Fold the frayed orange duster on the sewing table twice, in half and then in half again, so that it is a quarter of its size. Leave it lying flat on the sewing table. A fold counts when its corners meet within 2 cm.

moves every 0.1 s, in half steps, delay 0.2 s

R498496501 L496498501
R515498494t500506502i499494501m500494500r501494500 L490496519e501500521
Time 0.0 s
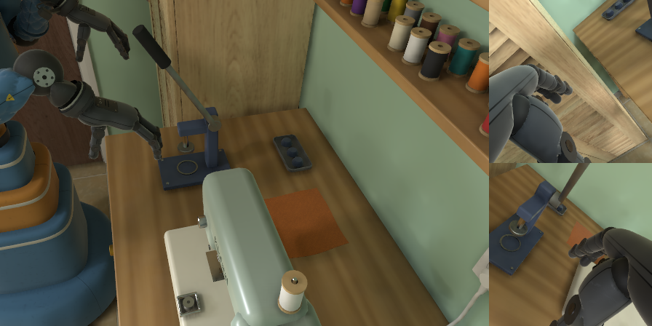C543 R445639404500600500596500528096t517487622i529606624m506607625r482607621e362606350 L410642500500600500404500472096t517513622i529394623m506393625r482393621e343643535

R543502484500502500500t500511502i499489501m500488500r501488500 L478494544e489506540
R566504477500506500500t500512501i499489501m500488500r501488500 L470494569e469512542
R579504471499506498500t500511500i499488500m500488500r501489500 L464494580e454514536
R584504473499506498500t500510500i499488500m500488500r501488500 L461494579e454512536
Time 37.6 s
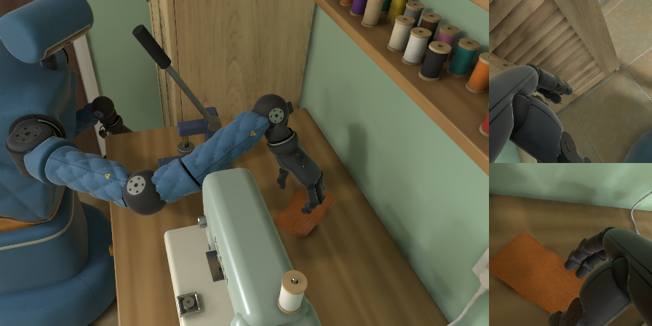C543 R538677411492600505586509451052t517512624i527581625m506581625r484582621e454658390 L401757524467594490410466474096t517513622i529394623m506393625r482393621e332745545

R508534493t500501500i500499500m500499500
R502536499499498496500t500505500i500496500m500497500
R498530501t500498500i500500501m500500501
R496522500m500501500
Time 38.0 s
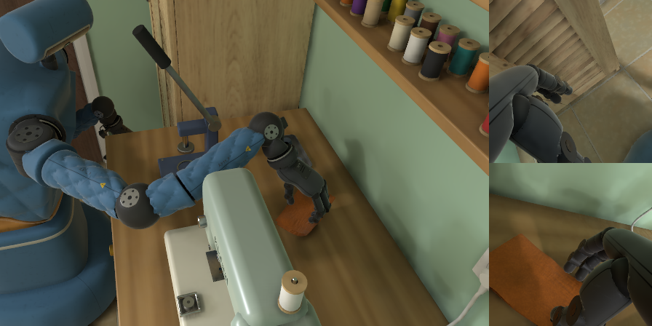C543 R541684409500600500590500456045t517517624i526578625m506578625r485579621e451662386 L401757524467594490410466474096t517513622i529394623m506393625r482393621e332744545

R496510501i500501500m500501500
Rt500497500
R498508501
Rt500496501
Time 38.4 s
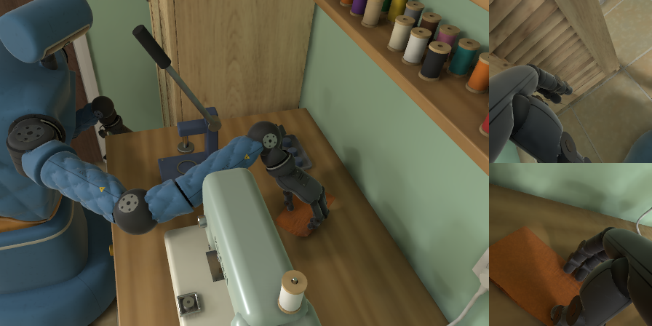C543 R541687409501600500590499456044t517518623i526578625m506579625r485579621e451664385 L401757524467594490410466474096t517513622i529394623m506393625r482393621e332744545

R497508503t499495501
R495508510498508501500
R494508517498518501500
R496508523498522501500t501495501
R496508523497522499500t502495501
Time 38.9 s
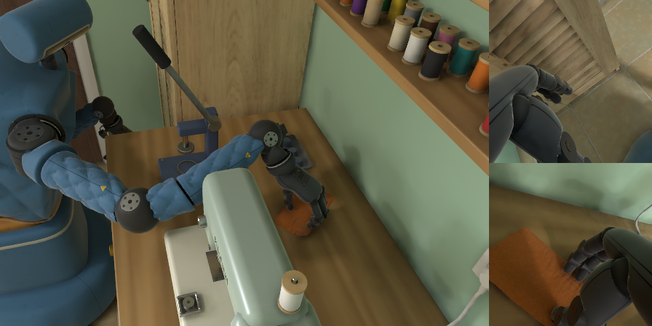C543 R541687410501600500587500451045t515516623i526578625m506579625r485579621e452663387 L401758524467594490410466474096t517513622i529394623m506393625r482393621e332744545

R496508517
R496508508500504500500t503496500
R497508503500502500500t504497500
Rt504497500
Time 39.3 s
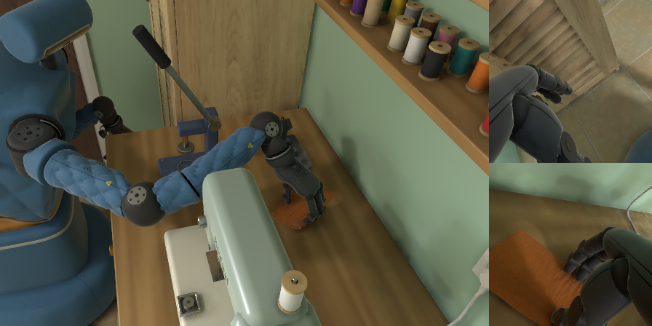C543 R541687413501600500582500443048t515514624i526578625m506579625r485579621e454663390 L401757524467594490410466474096t517513622i529394623m506393625r482393621e332744545

Rt504498500
R497508503
R498508505498502501500t503499500
R499508509498510501500
R501508515499518498500t503500501
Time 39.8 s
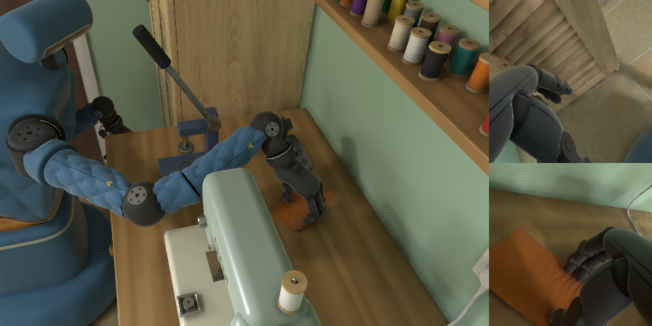C543 R540687413501600500582500442049t517513623i526578625m506578625r485579621e454663391 L401757524467594490410466473096t517513622i529394623m506393625r482393621e332744545

R502508516499524498500
R504508516498526501500t503501501
R504508518498526501500
R504508516497524499500t503501500
